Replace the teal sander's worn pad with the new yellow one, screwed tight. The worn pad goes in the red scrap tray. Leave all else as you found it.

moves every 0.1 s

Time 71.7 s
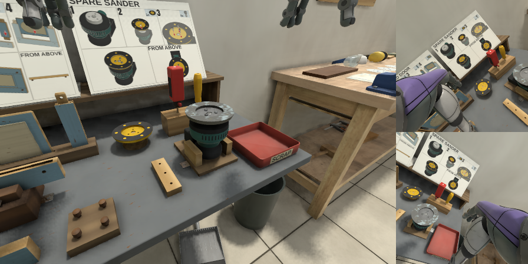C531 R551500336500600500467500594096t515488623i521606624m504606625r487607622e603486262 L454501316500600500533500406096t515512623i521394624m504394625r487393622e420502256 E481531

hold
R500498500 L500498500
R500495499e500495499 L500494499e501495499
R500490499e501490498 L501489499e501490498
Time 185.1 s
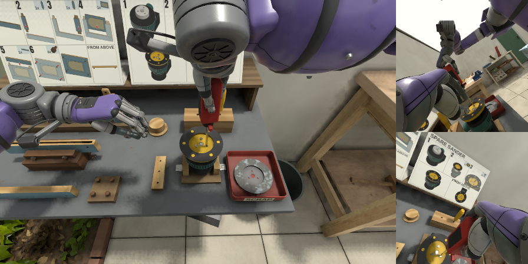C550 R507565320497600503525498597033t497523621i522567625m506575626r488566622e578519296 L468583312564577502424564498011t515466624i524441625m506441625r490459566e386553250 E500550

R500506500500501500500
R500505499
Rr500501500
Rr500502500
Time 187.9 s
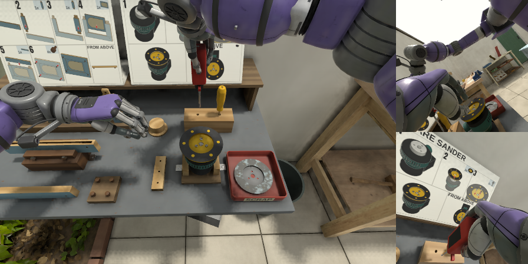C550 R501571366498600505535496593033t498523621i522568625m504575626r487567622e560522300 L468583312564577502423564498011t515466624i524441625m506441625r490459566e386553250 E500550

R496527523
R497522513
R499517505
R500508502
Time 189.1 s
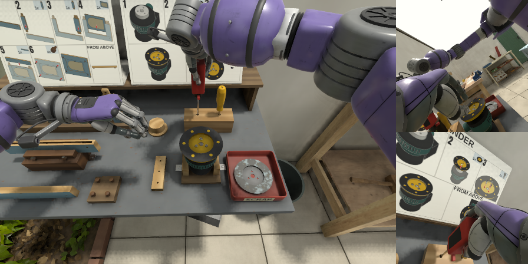C550 R501583370495600506535496593032t496523621i522567625m506575626r488567622e557531301 L468583312564577502424564498011t515466624i524441625m506441625r490459566e386553250 E500550

R500515499e499506500
R501520499e499510500
R501523499e499512500
R501524500e499513500
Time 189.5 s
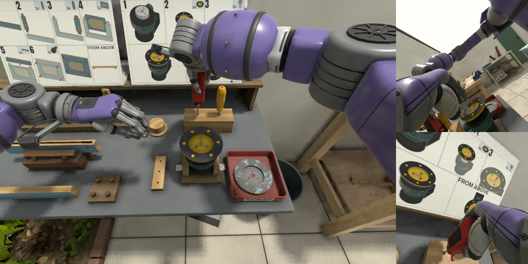C550 R501593370495600506535497594032t496523621i522567625m506575626r488567622e557535301 L468584312564577502424564498011t515466624i524441625m506441625r490459566e386553250 E500550

R501522500e498512500
R500516500e498509500
R500509500e498505500
Rt516540486m499482493r500496499e499501500
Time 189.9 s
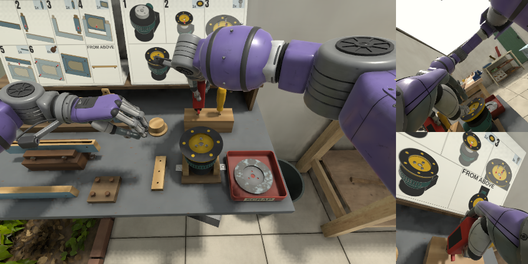C550 R501599370495600506535496593032t496523621i522567625m506575626r488567622e556539301 L468583312564577502424564498011t515466624i524441625m506441625r490459566e386553250 E500550

hold
hold
R500501499t512531492i499484495m499486496r500497500 L498500499t500503500i500497500m500497500
R500499499t504511499i500494499m500495499r500499500 L496499497t500508500i500491500m500491500
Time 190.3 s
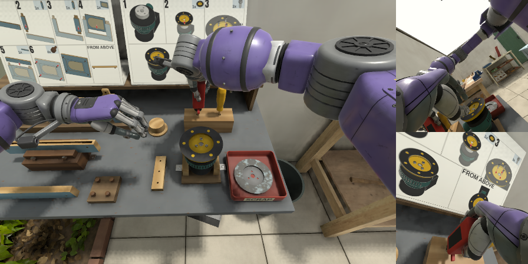C550 R501599370495600506535496594033t496523621i522567625m506575626r487567623e556539301 L468583312564577502424564498013t515468624i524439625m506439625r490459566e386553250 E500550

R500493499t500499500i500501500m500501500r500501500 L492497495t500513500i500486500m500486500
R499485499r500502500 L489496494t500517500i500483500m500483500
R499470500t500499499i499502500m500502500r500503500 L486495493t500518500i500482500m500482500
R501459500i500502500m500502500r500503500 L484494492t500517500i500483500m500483500
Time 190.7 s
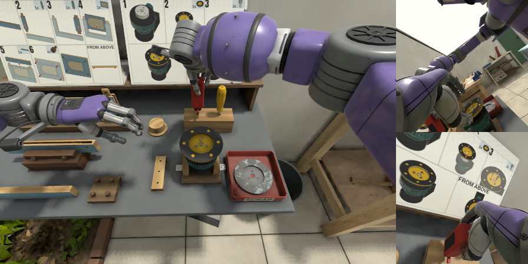C550 R501590370495600506535496594038t496520621i522569625m506577626r487569623e557535301 L462581309564576502424564498053t515487624i524419626m506419625r490459566e384550246 E500550

R500455499t503495500i500506500m500505500r500507499e502475500 L484494491i500489500m500489500
R499456498t512488502i500512500m499510499r500512499e501474500 L484495491
R499459491t514487503i499515500m499512499r501513500e504477499 L485494492
R500469484t513492503i499510501m498508500r500511500e508483498 L488496494t500501500
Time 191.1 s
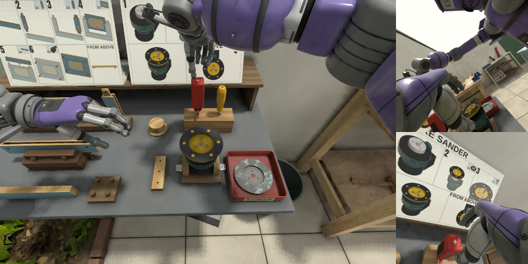C550 R501573368495600506535496593058t506510623i522580625m505586625r487580622e559525301 L457579306564577502424564498069t515495624i524411626m506411625r490459566e381546241 E500550

R500476484t508497501i499505500m499502500 L492496496
R500488487t505500501i500501500m499497500 L495499497
R500494494t503501500
L499500500
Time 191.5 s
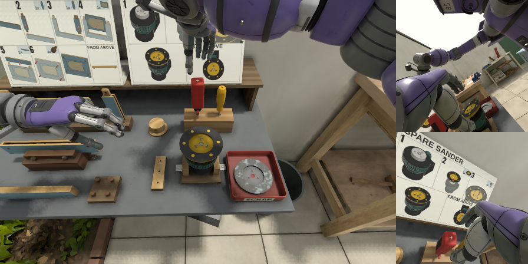C550 R501566362495600506535496593063t514508624i521585625m504586625r487586622e562521300 L454578304564576502424564498070t515496624i524411626m506411625r490459566e381544239 E500550

Rm500499500
hold
hold
hold
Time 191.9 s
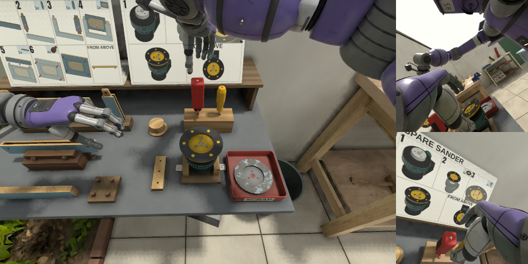C550 R501566363495600506535496593062t515508624i521585625m504586625r487586622e561521300 L454578304564577502424564498070t515496624i524411626m506411625r490459566e381544239 E500550

hold
hold
hold
hold
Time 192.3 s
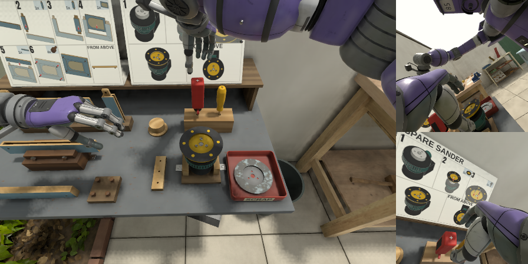C550 R501566363495600506535496593062t515508624i521585625m504586625r487586622e561521300 L454578304564577502424564498070t515496624i524411626m506411625r490459566e381544239 E500550

done
